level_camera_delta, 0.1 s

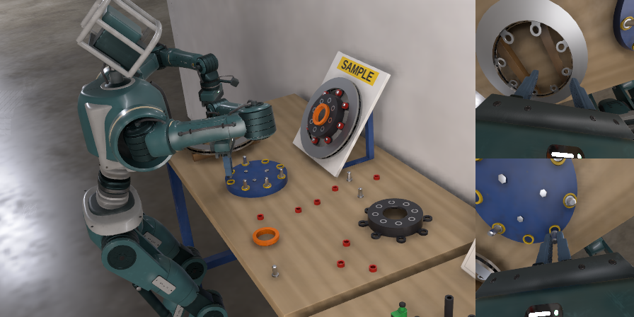R -143 898 1679, 0 100 -1, -13 -1 -99, 11. L -185 841 1962, 1 100 0, -26 0 -96, 62. Base. Camera 968, -6 45 89, 99 13 0

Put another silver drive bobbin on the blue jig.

R501516500500500500496 L500500500 B500500500
